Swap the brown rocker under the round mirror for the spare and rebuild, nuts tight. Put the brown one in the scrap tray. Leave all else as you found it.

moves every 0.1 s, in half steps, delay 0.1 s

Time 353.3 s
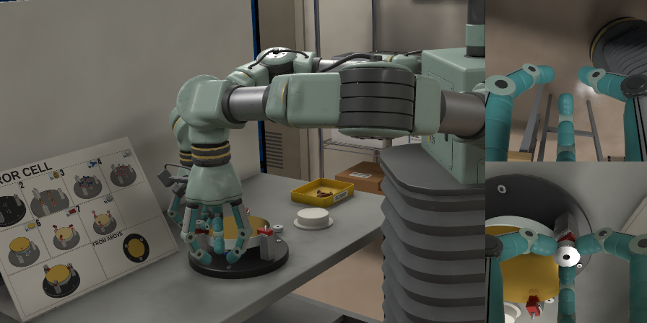C516 R465640616500600500453500588020t500482631i516509632m485509632e517562662 L480610510500600500499500600029t500523646i520489647m481489647e536544466

R504496501500650500500
R504496501500650500500
R504496501500650500500
R504496501500650500500
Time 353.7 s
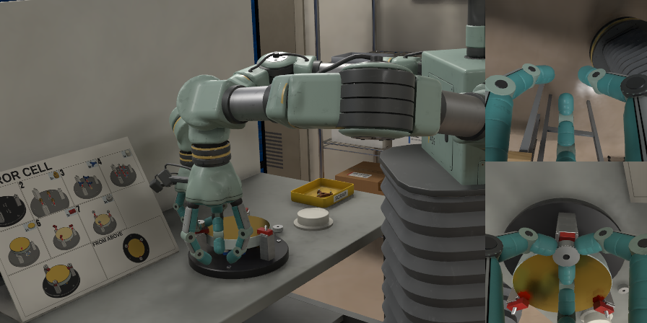C516 R466640616500600500535500594020t500481631i516509632m486509632e517564663 L480610510500600500499500600029t500523646i520489647m481489647e536544466

R504496501500650500500
R504496501500650500500
R504494501500650500500
R504494501500650500500
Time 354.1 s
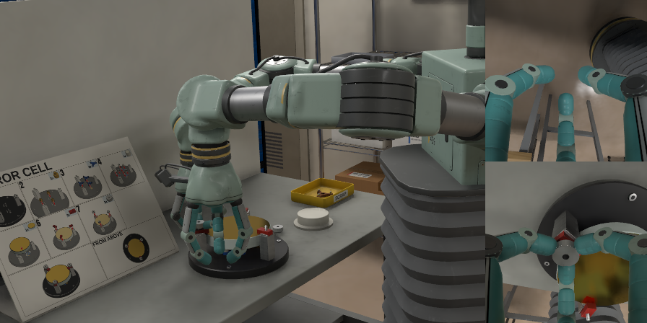C516 R466640616500600499593500537020t500481632i516508632m485509632e518567663 L480610510500600500499500600029t500523646i520489647m481489647e536544466

R504494501500650500500e499526496 Le494502507
R504496501500650500500t500505497i491498495m507496496
R504496501500650500500
R504496501500650500500
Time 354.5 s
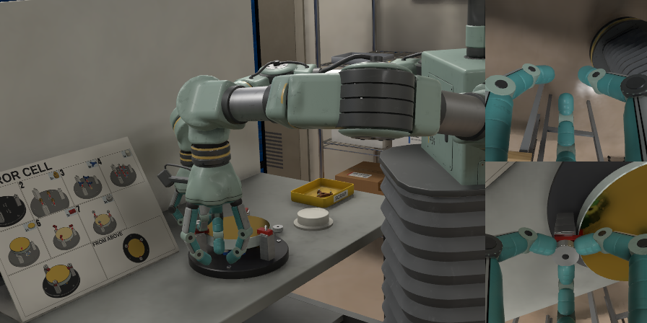C516 R465640616500600500590500456020t500481632i515509632m485509632e518571664 L480610510500600500499500600029t500523646i520489647m481489647e536543466

R506496502500648500500
R504496501500648500500
R504496501500648500500
R504496501500650500500
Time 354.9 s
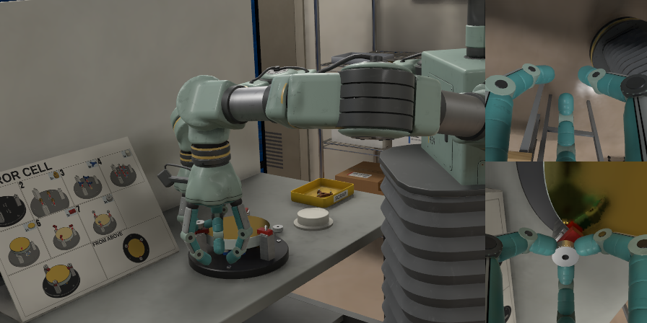C516 R465640616500600500528500404020t500481631i515509632m485509632e518574664 L480610510500600500499500600029t500523646i520489647m481489647e536543466

R504496501500650500500
R504496501498650499500
R504496501498644499500t500503498i494498496m506496496
R504496501500616500500t500501499i498499499m502499499
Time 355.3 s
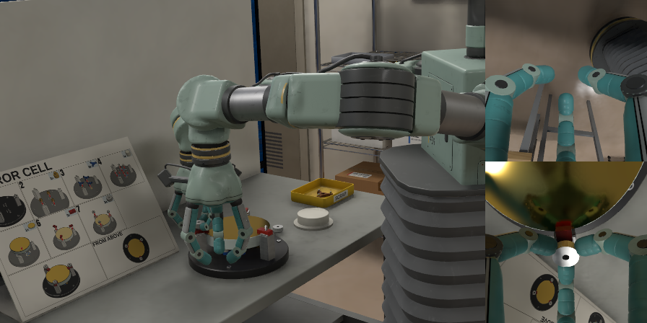C516 R465640616500600500447500415020t500482631i515510632m484509633e518578664 L480610510500600500499500600029t500523646i520489647m481489647e536543466

R504496501500582500500t500499500i501500500m499500500
R504496499500546500500t500498500i502501500m498501500
Rt500496500i502502500m497501500
Rt500495500i503502500m497501500
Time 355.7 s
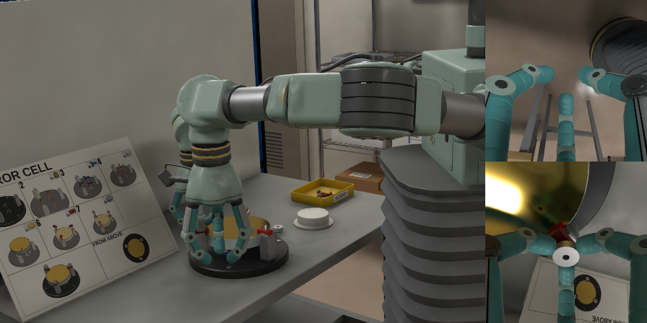C516 R466640616500600500420500440025t500479631i517510632m482511633e518580664 L480610510500600500499500600029t500523646i520489647m481489647e536543466

Ri504502500m496502499
Rt500498501
Rt500499501
hold
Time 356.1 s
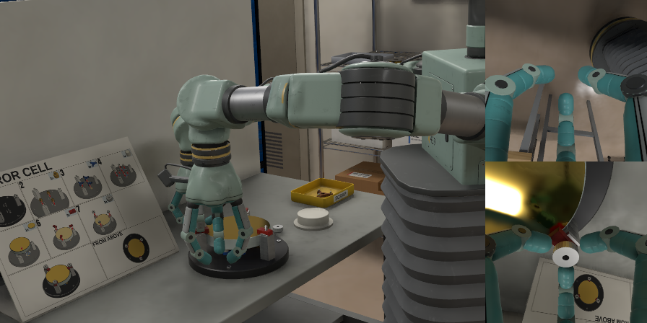C516 R466640616500600500420500440033t500475632i521512632m478513632e518580664 L480610510500600500499500600029t500523646i520489647m481489647e536544466

R504498501500492500500i501500500
R504498501500454500500
R504496501500408500500
R501496502500372500500
R501496502499358502500
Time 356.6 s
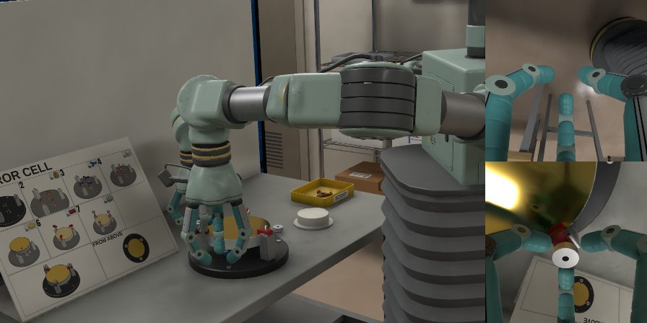C516 R466640616500600500441500420034t500475632i522512632m478513632e518578664 L480610510500600500499500600029t500523646i520489647m481489647e536544466

R501496502500354500500
R502496501500352500500
R504496501500350500500
R504496501499350502500
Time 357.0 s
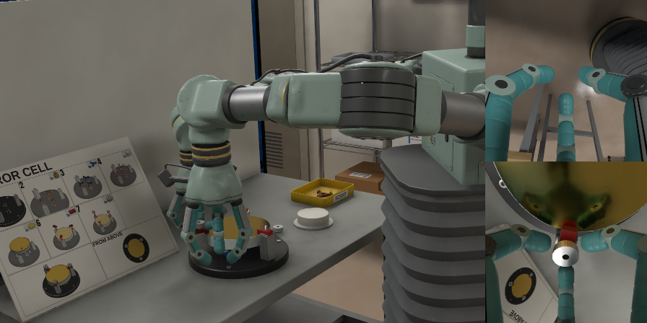C516 R465640616500600500518500402034t500475632i522512632m478513632e518573664 L480610510500600500499500600029t500523646i520489647m481489647e536544466

R504496501499350502500
R504496501500350500500
R504498499500350500500
R504498499500350500500
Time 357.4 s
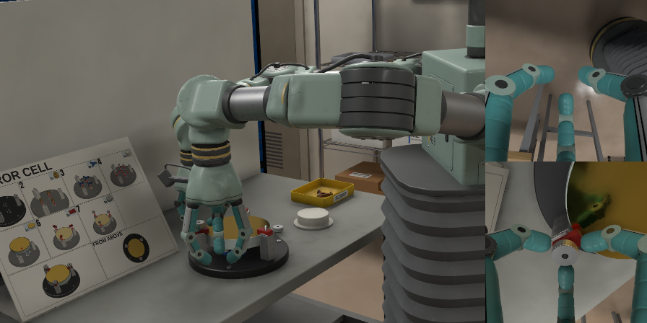C516 R466640616500600500585500448034t500475632i522512632m478513632e518570664 L480610510500600500499500600029t500523646i520489647m481489647e536544466

R502498501500352500500
R504498501500352500500
R503496503500352500500
R503496503499350502500
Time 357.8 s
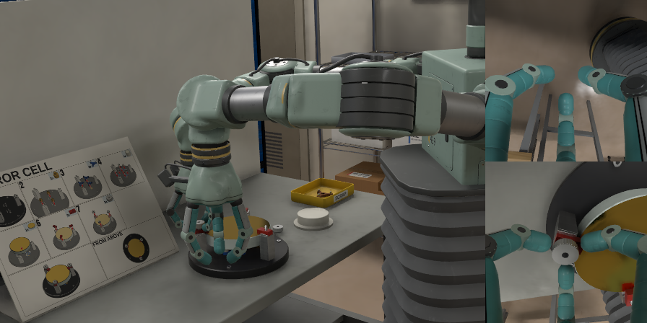C516 R466640616500600500596500528034t500475632i522512632m478513632e517566663 L480610510500600500499500600029t500523646i520489647m481489647e536544466

R501496502499350502500
R500498500500350500500
R502498501500350500500
R502498501500350500500
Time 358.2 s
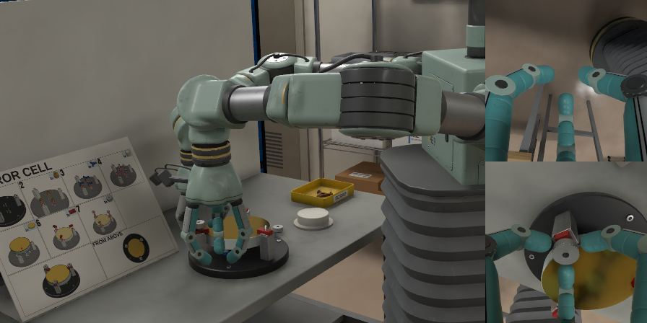C516 R466640616500600500543500590034t500475632i522512632m478513632e517564662 L480610510500600500499500600029t500523646i520489647m481489647e536544466

R504498501500352500500
R504498501500352500500
R504498501500350500500
R504496501500350500500
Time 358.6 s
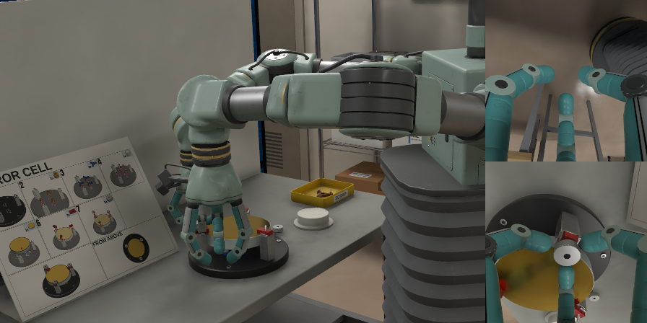C516 R466640616500600500462500593034t500475632i522512632m478513632e517562661 L480610510500600500499500600029t500523646i520489647m481489647e536544466

R504496501500350500500
R504498501500356500500t500504500i496498500m503498500
R502498501500384500500t500505500m504498500
R501498502500418500500i496498500
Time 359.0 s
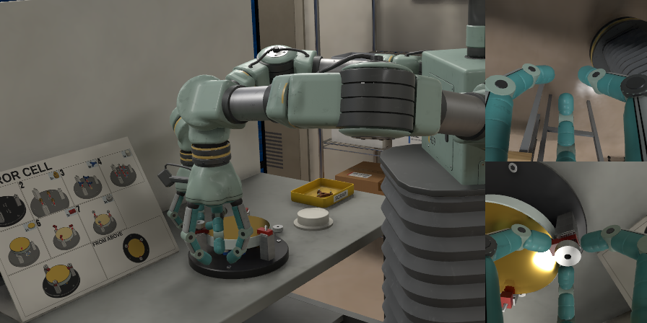C516 R466640616500600500406500535030t500477632i520512633m479512632e517560661 L480610510500600500499500600029t500523646i520489647m481489647e536544466

R501498502500456500500t500504500i496498500m504498500
R501498502500480500500i496498500m504498500
R504498501t500503500i500499500m504498500
Rt500499499i498499498m501499499
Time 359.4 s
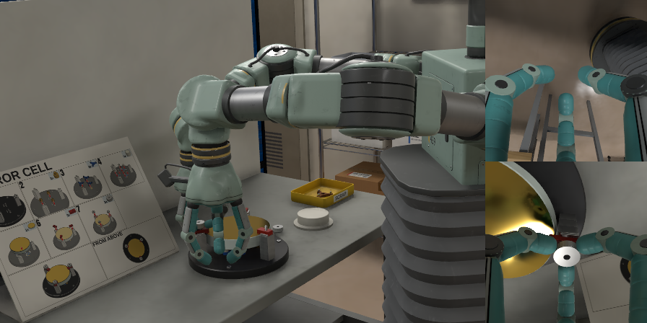C516 R465640616500600500400500508022t500481633i517510633m483510633e517560661 L480610510500600500499500600029t500523646i520489647m481489647e536544466

Rt500502498i495497497m504497497
Rt500503497i493496495m506496495
R504498501500524500500t500502498i495497497m504498497
R504496501500570500500t500502499i494497497m505498497
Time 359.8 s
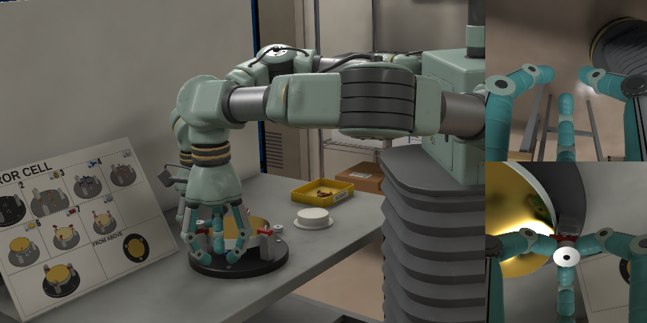C516 R465640616500600500401500510021t500482631i516509632m483509632e517560661 L480610510500600500499500600029t500523646i520489647m481489647e536544466

R504496501499612502500i494497497
R504496501499638502500t500503499m505496497
R504496501499646502500t500504498i492497496m506495496e499520502
R504496501498648499500i491497495m507495496
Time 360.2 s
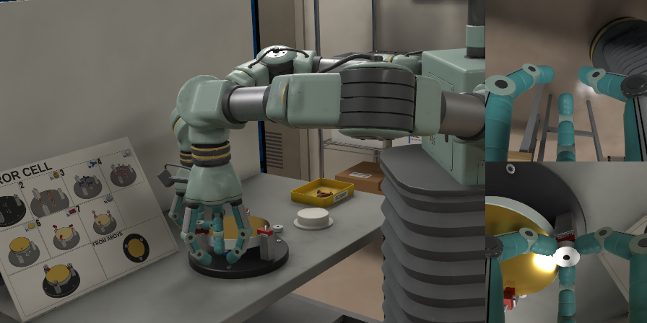C516 R465640616500600500429500570021t500482631i517508632m484510632e517561661 L480610510500600500499500600029t500523646i520489647m481489647e536543466

R504496501498650499500t500504498
R504496501500650500500m507495496
R504496501500650500500
R504496501500650500500
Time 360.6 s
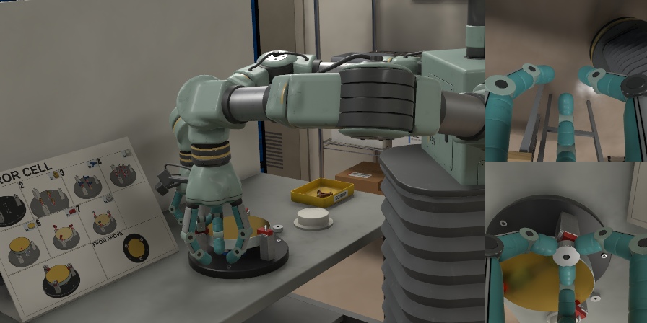C516 R465640616500600500504500600020t500482632i516508632m485510632e517564662 L480610510500600500499500600029t500523646i520489647m481489647e536544466

R504496501500650500500
R504496501500650500500
R504496501500650500500
R506496502500650500500i490497495m506494496
